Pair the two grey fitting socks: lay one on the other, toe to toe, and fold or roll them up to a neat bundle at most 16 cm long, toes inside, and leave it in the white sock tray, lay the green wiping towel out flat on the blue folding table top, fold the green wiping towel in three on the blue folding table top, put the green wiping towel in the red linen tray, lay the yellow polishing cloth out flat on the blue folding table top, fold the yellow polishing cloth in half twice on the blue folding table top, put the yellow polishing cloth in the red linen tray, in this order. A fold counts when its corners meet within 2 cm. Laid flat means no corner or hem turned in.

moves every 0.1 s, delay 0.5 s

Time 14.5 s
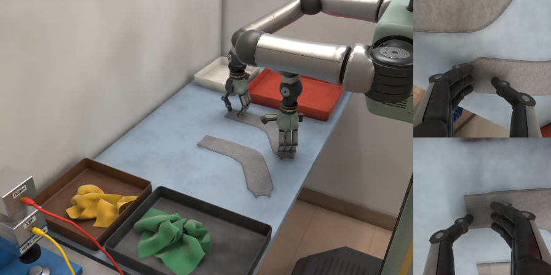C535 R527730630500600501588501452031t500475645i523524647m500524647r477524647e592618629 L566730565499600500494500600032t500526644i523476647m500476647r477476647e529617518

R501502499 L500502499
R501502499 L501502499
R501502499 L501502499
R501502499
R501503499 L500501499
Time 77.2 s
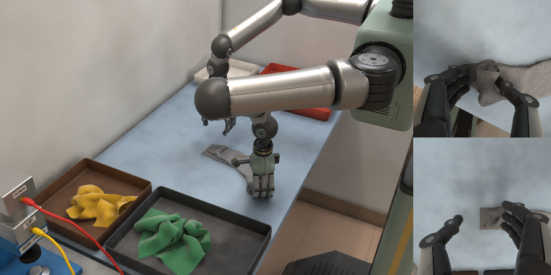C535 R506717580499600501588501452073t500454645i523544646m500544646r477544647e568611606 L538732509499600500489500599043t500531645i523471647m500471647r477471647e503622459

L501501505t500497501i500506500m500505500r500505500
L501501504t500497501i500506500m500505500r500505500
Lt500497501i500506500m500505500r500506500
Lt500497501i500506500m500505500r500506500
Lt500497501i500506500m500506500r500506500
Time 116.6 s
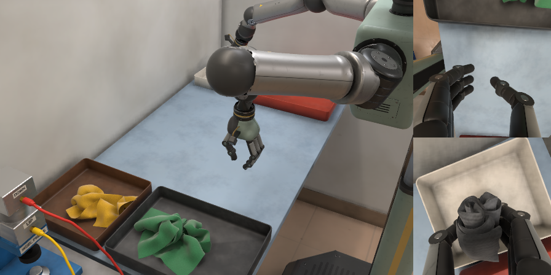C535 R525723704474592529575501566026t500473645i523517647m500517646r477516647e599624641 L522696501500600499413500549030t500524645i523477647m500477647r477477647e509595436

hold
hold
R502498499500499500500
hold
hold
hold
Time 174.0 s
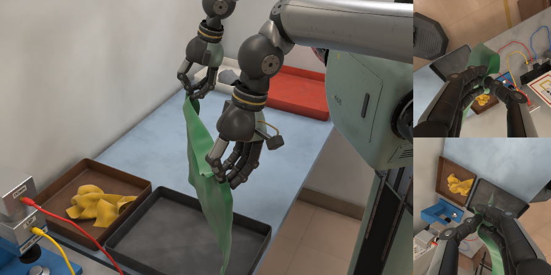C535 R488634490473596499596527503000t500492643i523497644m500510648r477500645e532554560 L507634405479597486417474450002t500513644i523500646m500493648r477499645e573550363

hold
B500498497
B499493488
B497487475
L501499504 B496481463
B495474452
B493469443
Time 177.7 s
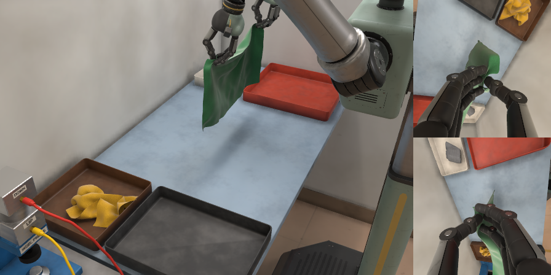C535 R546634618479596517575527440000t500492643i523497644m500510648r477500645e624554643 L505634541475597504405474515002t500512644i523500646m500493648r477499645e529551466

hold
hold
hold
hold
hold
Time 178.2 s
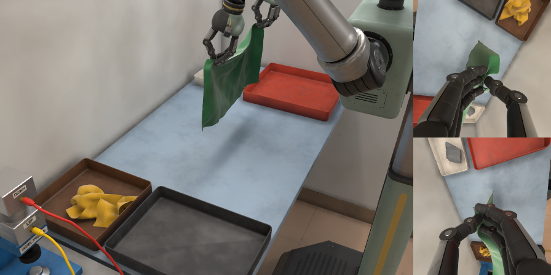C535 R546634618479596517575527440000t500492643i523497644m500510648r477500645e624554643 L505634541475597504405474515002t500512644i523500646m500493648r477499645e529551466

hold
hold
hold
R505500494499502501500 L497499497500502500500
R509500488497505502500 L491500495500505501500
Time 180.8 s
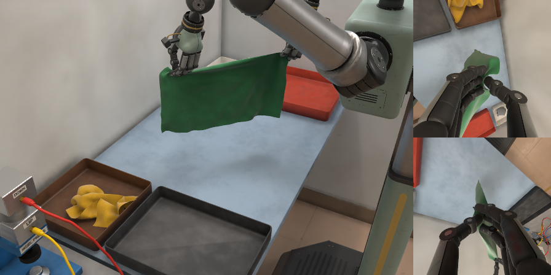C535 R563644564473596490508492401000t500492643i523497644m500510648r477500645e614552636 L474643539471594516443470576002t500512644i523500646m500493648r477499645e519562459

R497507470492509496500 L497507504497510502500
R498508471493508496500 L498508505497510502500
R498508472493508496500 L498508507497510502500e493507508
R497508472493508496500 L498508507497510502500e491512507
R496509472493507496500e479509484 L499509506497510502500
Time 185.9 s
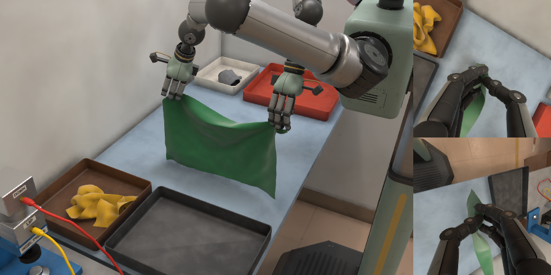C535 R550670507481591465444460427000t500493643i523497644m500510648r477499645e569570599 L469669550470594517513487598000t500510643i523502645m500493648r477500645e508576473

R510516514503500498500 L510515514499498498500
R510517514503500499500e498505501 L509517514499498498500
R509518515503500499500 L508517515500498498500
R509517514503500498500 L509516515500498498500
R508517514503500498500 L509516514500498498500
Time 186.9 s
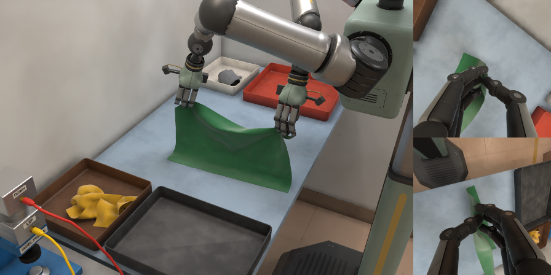C535 R559688524486596474442471424000t500492643i523497644m500510648r477499645e566577604 L478687567475596513505488599000t500510643i523502645m500493648r477500645e505586493

R509516515503500498500 L508516514500498498500
R510516515503500498500 L509516514499498498500
R509516515504500499500 L508516514499498498500
R509516515504500499500 L508516514499498497500
R509515514503500498500 L509516514499497497500
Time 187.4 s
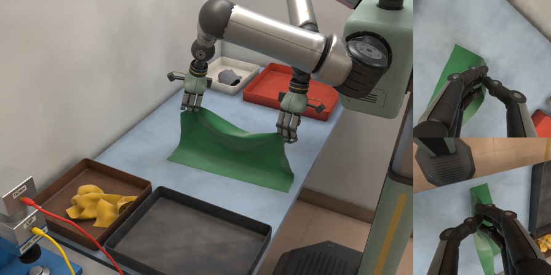C535 R563698531489597479442477422000t500492643i523497644m500510648r477499645e565581604 L482697575479597511500489599000t500510643i523502645m500493648r477500645e506593503

R509515514503500498500e497508500 L509516515499497498500
R509516514504500498500 L510516515499498498500
R509516513504500498500 L509515515499498497500
R509516514503500499500 L509515514499497497500
R509515515503500499500e498518509 L510514515500497498500
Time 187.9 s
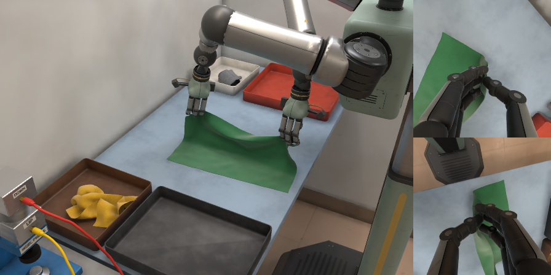C535 R568707540492599485441484421000t500492643i523497644m500510648r477499645e563587605 L486706583484598508496491599000t500510643i523502645m500493648r477500645e508600513

R509515516504500498500e498522514 L511514517500498498500
R509514516504500498500 L511513518499498498500
R511513517503500499500 L511513517499498498500
R511512517503500499500 L510512517499498498500m500507497
R511511517503500498500 L511512518499498498500
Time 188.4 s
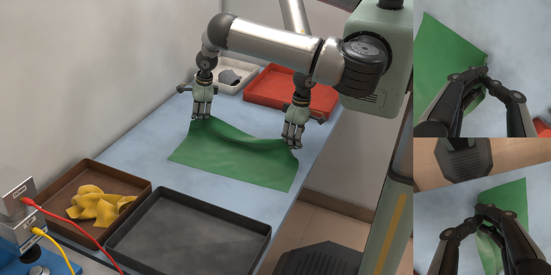C535 R572716548495600492441490420000t500492643i523497644m500510648r477499645e561593606 L491715591488599505490493599000t500510643i523502645m500493648r477500645e512609524

R510511517503500498500 L510511517499499498500
R508509514 L508509514500499499500
R505506510502500500500e502510511 L506505510500499499500
R503503505 L504502504e509511508
L502500500
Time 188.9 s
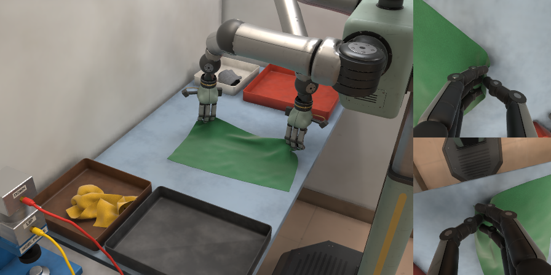C535 R578723557499600498440497420000t500492643i523497644m500510648r477499645e560601610 L496723601493600503486496599000t500510643i523502645m500493648r477500645e520617536

hold
hold
hold
hold
L501499498
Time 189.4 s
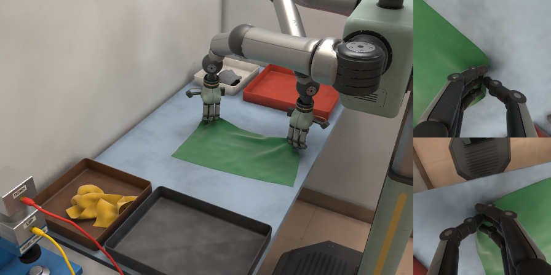C535 R581727563500600501440501420000t500492643i523497644m500510648r477499645e561605613 L499727607495600502484497599000t500510643i523502645m500493648r477500645e526623541

R500500498
hold
L501499498
hold
hold
hold
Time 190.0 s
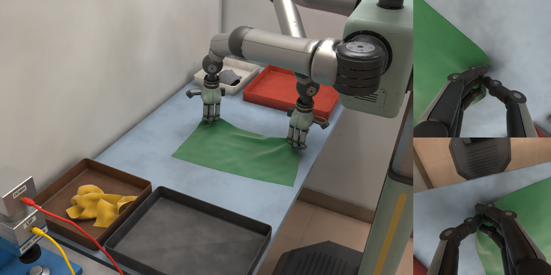C535 R580727563500600501440501420000t500492643i523497644m500510648r477499645e561605613 L499727606495600502484497599000t500510643i523502645m500493648r477500645e525622541

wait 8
R501499499501500499500 L501498498502500500500
R501499499502500497500 L501497497504500501500
R501500499504500496500 L500495496507500501500
R501500499505501496500 L501494495510500501500
R502500499505500495500 L501494496511500501500
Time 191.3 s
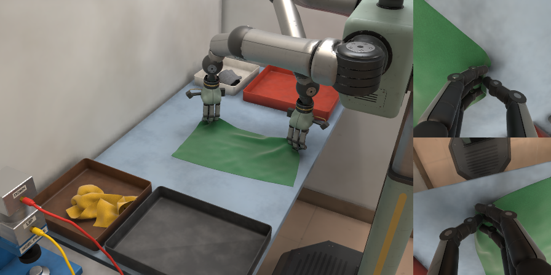C535 R580727562500600501440501420000t500492643i523497644m500510648r477499644e561605613 L499727606495600502484497599000t500510643i523502645m500493648r477500645e525622541

R502500499505500495500e498507494 L502494497511500501500
R502500500506500495500e498511496 L501494497510500502500
R503500500506500495500 L501494497510500502500
R502499500505500495500e498509495 L501493497511501501500
R502500500505500495500e498510497 L501493497511500501500
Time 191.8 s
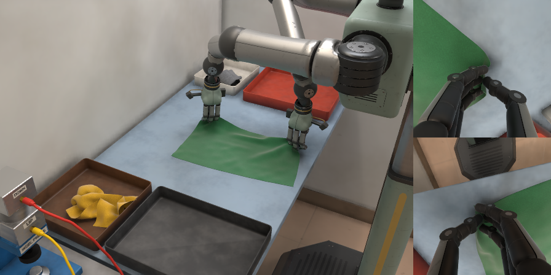C535 R581727563506600506440509420000t500492643i523497644m500510648r477499644e559604608 L499725605493599514485485598000t500510643i523502645m500493648r477500645e515619528

R502501500506500495500e497512495 L501495497511500501500
R502501499506500495500 L502495497510500502500
R501500499505500495500e498507491 L502494496510500502500
R502501500505500496500 L502495496511500501500
R502500500505500496500 L501494497511500501500
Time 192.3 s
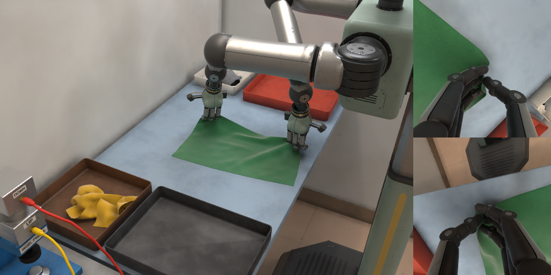C535 R582727563516597516442523422000t500492643i523497644m500510648r477499644e558610605 L499722604491594533486466593000t500510643i523502645m500493648r477500645e506618513

R502500500505500495500 L501494498510500502500
R503500500505500496500 L501496498508501502500
R502500500503500497500 L501496499506501501500
hold
R502500501501500500500 L502499501501500500500
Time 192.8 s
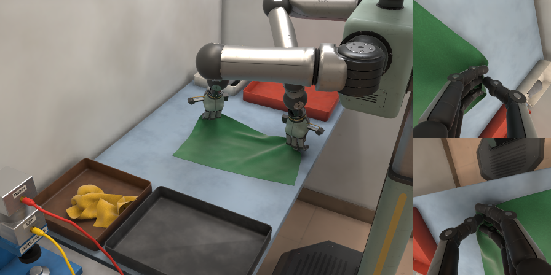C535 R582728563525593525445535425000t500492643i523497644m500510648r477499644e557614599 L499719603488585551486448584000t500510643i523502645m500493648r477500645e502621499

R502500501
hold
hold
hold
hold
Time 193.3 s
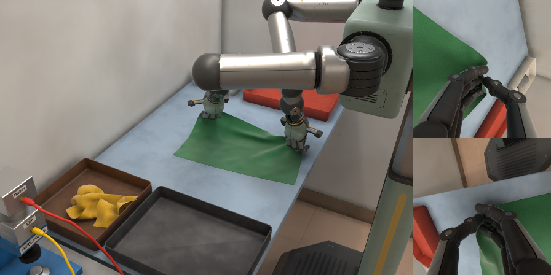C535 R583728563530590531447543427000t500492643i523497644m500510648r477499644e556615596 L499717602487579560488439578000t500510643i523502645m500493648r477500645e501623494

L501500501
hold
hold
hold
hold
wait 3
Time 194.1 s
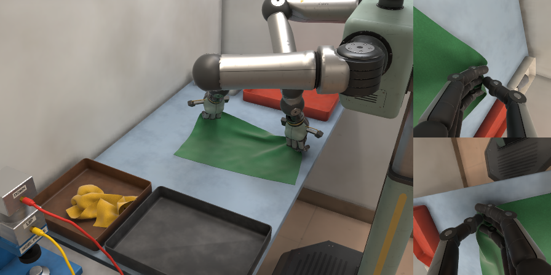C535 R583728563530590531447543427000t500492643i523497644m500510648r477499644e556615595 L499718603487579560488439578000t500510643i523502645m500493648r477500645e501623494

hold
hold
R501499500501500500500
R501499499503500499500
R500500497506499498500
R500500497508499498500
R500500497507499499500
R500499498505499499500
R501499499
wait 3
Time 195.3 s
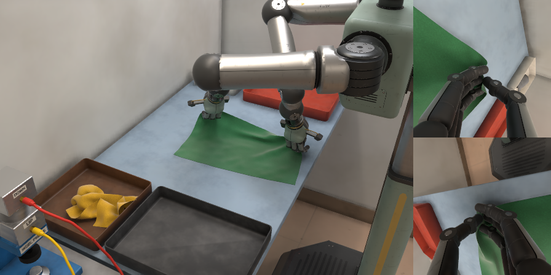C535 R582728562532586540449551431000t500492643i523497644m500510648r477499644e555617586 L499718602487579560488439578000t500510643i523502645m500493648r477500645e501623494

hold
hold
Rt500501499i500507502m500496497r500505501
Rt500489501i500520503m500508498r500518502
Rt500480502i500528503m500516499r500522502
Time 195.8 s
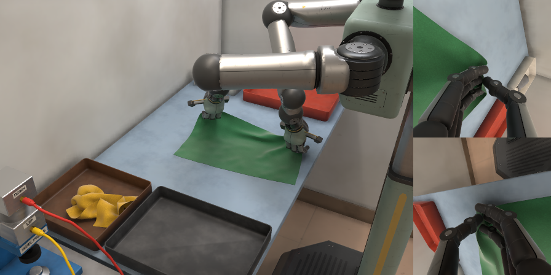C535 R582728562533584542450554432000t500492643i523497644m500510648r477499644e555617584 L499718602487579560488439578000t500510643i523502645m500493648r477500645e501623494

Rt500479502m500518500r500520501
Rt500485501i500515500m500512500r500515500
Rt500493500r500509500
hold
Ri500502500m500501500
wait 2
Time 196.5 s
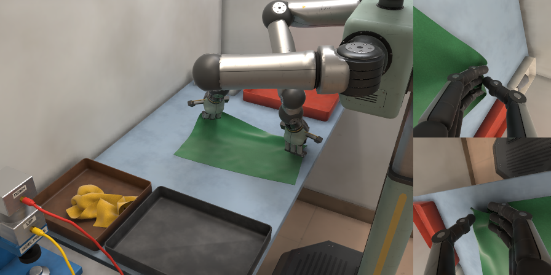C535 R582728562533584542450554432034t500474645i523523647m500525647r477522646e555617584 L499718602487579560488439578000t500510643i523502645m500493648r477500645e501623494

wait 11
R500494499499499501500
R499488498496498502500
R500480498493498504500
R501474499491497506500
R502472500488496507500
R504472501487495507500
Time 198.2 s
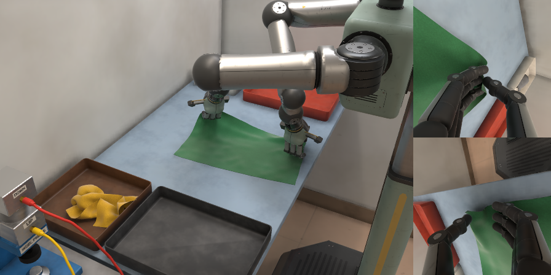C535 R582727561532585542450553431038t500472645i523527646m500527646r477527646e555616585 L499718602487579560488439578000t500510643i523502645m500493648r477500645e501623494

R505472501487495508500
R505473502487496508500e513475537
R505479501489497506500
R504484501493498504500
R503492501497499502500
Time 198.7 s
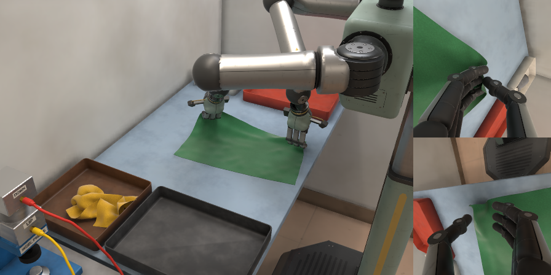C535 R582714560520594527450534420038t500472645i523527646m500527646r477527646e557604599 L499718603487579560488439578000t500510643i523502645m500493648r477500645e501623494

hold
hold
R501499500500500500500 L501499500502500501500
L502500500505500501500
L503501499508500502500
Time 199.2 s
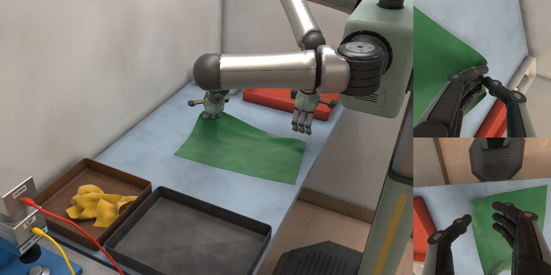C535 R583704561508599512452515413038t500472645i523527646m500527646r477527646e562595612 L499718603487579560488439578000t500510643i523502645m500493648r477500645e501623494

L502502499510500502500
R501500499 L501502498510500502500
L502502498511500503500
L502502499511500503500
L502502499511500502500
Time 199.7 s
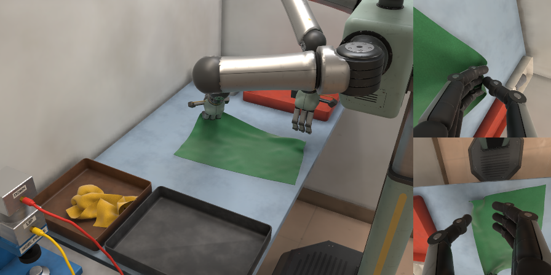C535 R583704561508599512452514413038t500472645i523527646m500527646r477527646e562595613 L500718603486575565489433574000t500510643i523502645m500493648r477500645e501625491

L501501499511500502500
L501502499511500502500
L501502499511500503500
L502503499510500503500
L502502499508500502500
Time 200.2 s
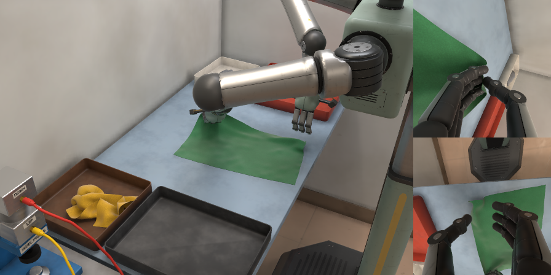C535 R583704561508599512452514413038t500472645i523527646m500527646r477527646e562595612 L500719602483560578492420559000t500510643i523502645m500493648r477500645e502634483

L501500499506500501500
L501500500504500501500
hold
hold
hold
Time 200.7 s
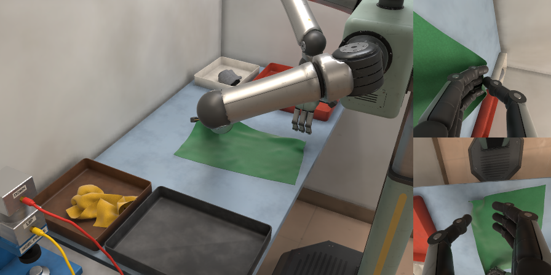C535 R583704561508599512452515413038t500472645i523527646m500527646r477527646e562595613 L500720602482544588495410544000t500510643i523502645m500493648r477500645e504643479

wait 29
L501499498
L502500497499500500500
L502502496
L502503496499500499500
L503503495
L503502496499500500500
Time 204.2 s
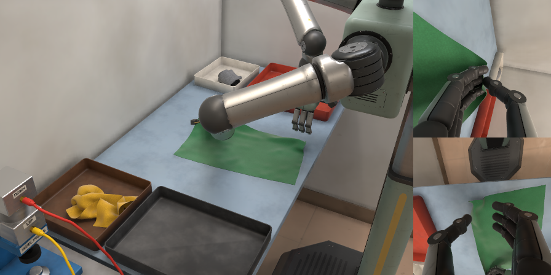C535 R583704561508599512452515413038t500472645i523527646m500527646r477527646e562596613 L500721602481541589496409541000t500510643i523502645m500493648r477500645e505644478

L503502496498500500500
L502501496
L502502495498500500500
L503502495
L502501496498500499500
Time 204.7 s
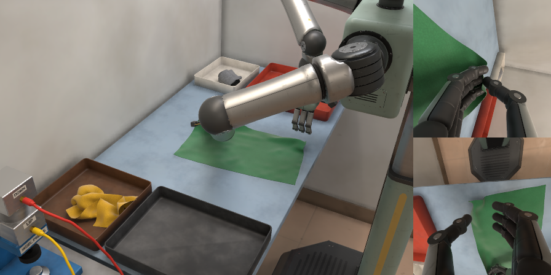C535 R583704561508599512452515413038t500472645i523527646m500527646r477527646e562596613 L501722599482543589495410542000t500510643i523502645m500493648r477500645e505644476

L502502495498500499500
L502501496498500500500
L503502495498500500500
L503501496498500500500
L503501496498500500500
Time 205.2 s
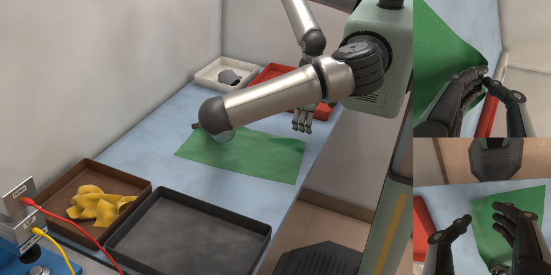C535 R583704561508599512452515413038t500472645i523527646m500527646r477527646e562596613 L501724597482545587495411545000t500510643i523502645m500493648r477500645e504643475

L503500497498500500500
L502500498
hold
hold
hold
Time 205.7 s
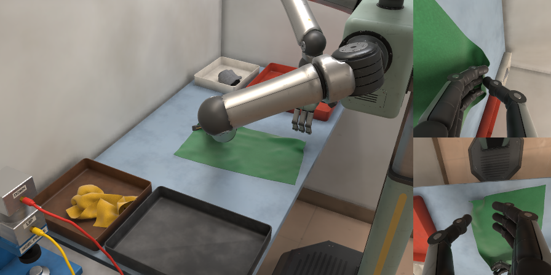C535 R583704561508599512452515413038t500472645i523527646m500527646r477527646e562596613 L502725594482549586494413548000t500510643i523502645m500493648r477500645e504642474

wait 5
L501499502500501500500
L500499504499503500500
L500499506498504500500
L500499507498504500500
L500499506498504499500e497493510
L500499505498504500500
